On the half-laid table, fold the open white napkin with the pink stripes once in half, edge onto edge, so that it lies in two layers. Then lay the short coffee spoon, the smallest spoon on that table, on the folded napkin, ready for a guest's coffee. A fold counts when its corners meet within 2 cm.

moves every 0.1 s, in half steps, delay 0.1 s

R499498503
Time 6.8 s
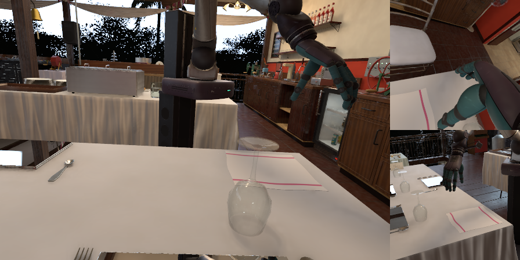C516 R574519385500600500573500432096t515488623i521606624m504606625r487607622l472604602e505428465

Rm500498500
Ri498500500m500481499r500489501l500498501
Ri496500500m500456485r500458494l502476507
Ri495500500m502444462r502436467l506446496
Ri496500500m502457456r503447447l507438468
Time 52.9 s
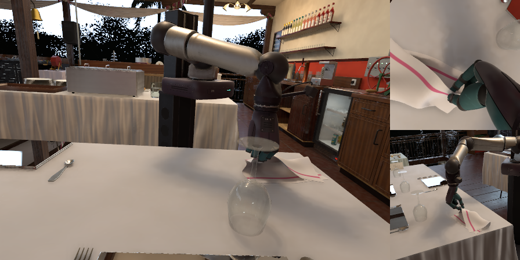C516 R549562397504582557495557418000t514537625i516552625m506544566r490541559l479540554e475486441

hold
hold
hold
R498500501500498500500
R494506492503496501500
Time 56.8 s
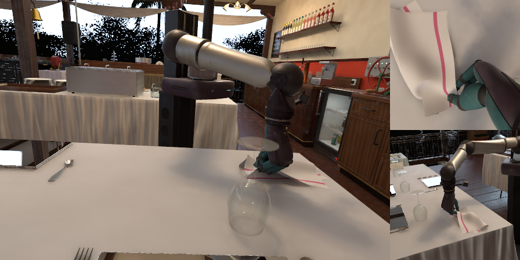C516 R547568391462579549548562438000t514537625i516552626m506544566r490541559l479540554e485491438

R475502483500538500500
R476504480500538500500
R480506480500538500500
R483508481500534500500
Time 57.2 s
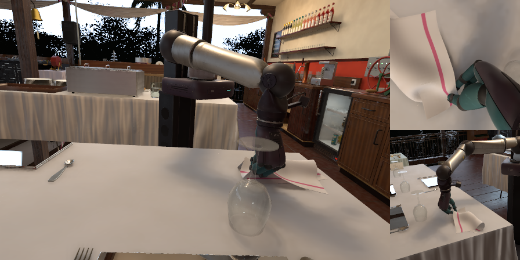C516 R543568388476579557531562428000t514537625i516552626m506544566r490541559l479540554e483492438

R488506488498524501500
hold
hold
hold
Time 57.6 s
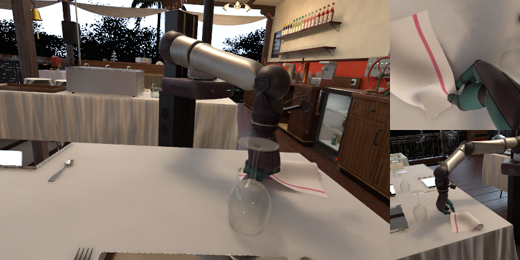C516 R542569386483579559521561424000t514537625i516552626m506544566r490541559l479540554e482492438

R499498503
hold
R506490499500502500500e501506497
R519476494500506500500e517502494
R533460490499510498500e525492493
R543450487499512498500
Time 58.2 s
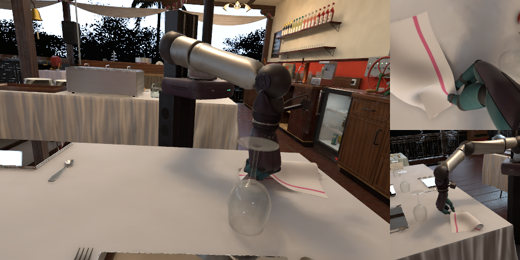C516 R542568385484579559520561424000t514537625i516552626m506544566r490541559l479540554e483493438

R542446492497510499500
R539440500493508499500
R535438510488506497500
R531436521485504496500
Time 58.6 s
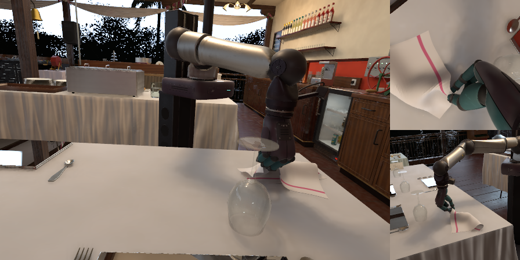C516 R550560383488580559516560422000t514537625i516552625m506544566r490541559l479540554e487489437

R528436527480502496500
R524438533479502497500
R519442542476500496500
R510446550473500495500
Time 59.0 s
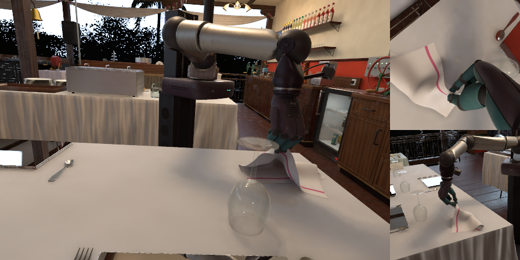C516 R555550386490586551516551416000t514537625i516552625m506544566r490541559l479540554e484481439

R503452560471500494500
R497458567468500493500
R493466571466500493500
R491472572466500493500
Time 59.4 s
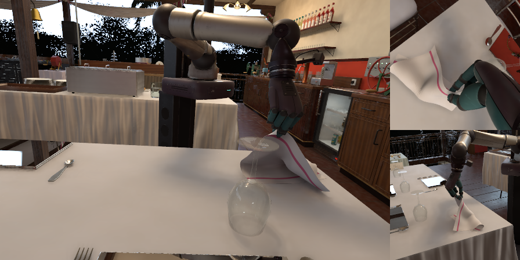C516 R556542394493593536517536408000t514537625i516552625m506544566r490541559l479540554e475472444

R487478574466500493500
R483486574466500493500e449464543
R477494574464500492500e449474543
R474504573464500492500
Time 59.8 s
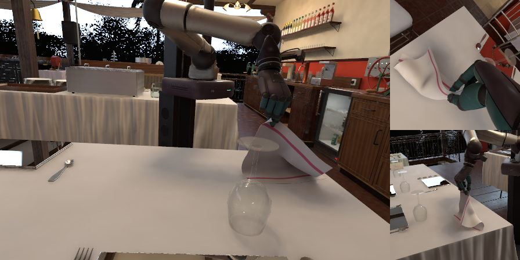C516 R554538405497599516518516403000t514537625i516552625m506544566r490541559l479540554e466464451

R472510574464500492500
R471514572466500493500
R471516571466500493500
R472516568466500493500e471518513
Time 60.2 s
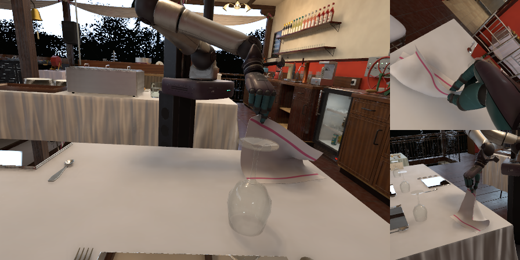C516 R550540417501600495518495402000t514537625i516552625m506544566r490541559l479540554e459461457

R477512556473500495500
R487506534483500497500
hold
hold
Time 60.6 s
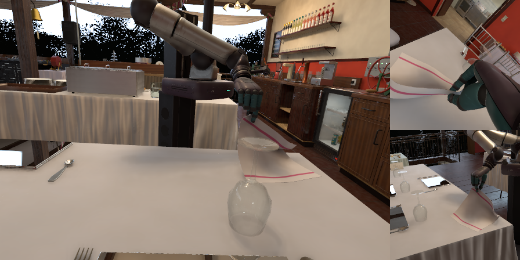C516 R546542425504598479518478404000t514538625i516552626m506544566r490541559l479540554e455464459

hold
hold
hold
hold
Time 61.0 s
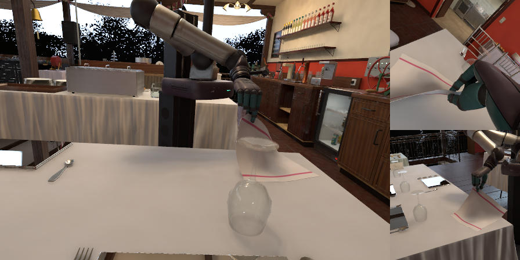C516 R546542426504597478518477404000t514538625i516552626m506544566r490541559l479540554e455464459

R500500500
hold
hold
hold
hold
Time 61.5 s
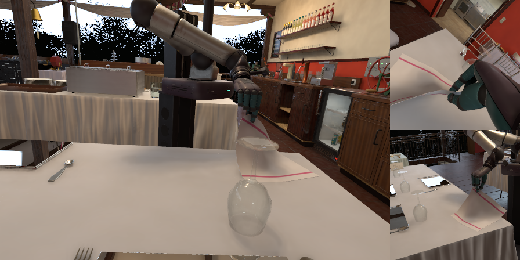C516 R546542425504597478518478404000t514538625i516552626m506544566r490541559l479540554e455464459

hold
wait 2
R499500498502500499500
R499508483512500501500
R498516461524500504500
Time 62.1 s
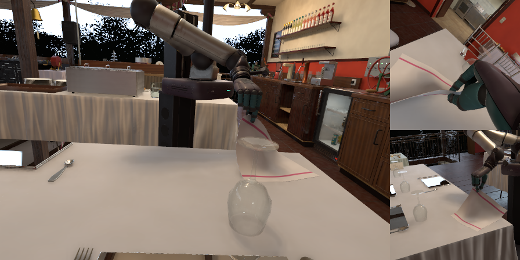C516 R546542425504597478518478404000t514538625i516552626m506544566r490541559l479540554e455464459

R498520446532500507500
R499522439538500507500e514494492
R500524436540498506500e519502485
R500526436541498508500e524512476
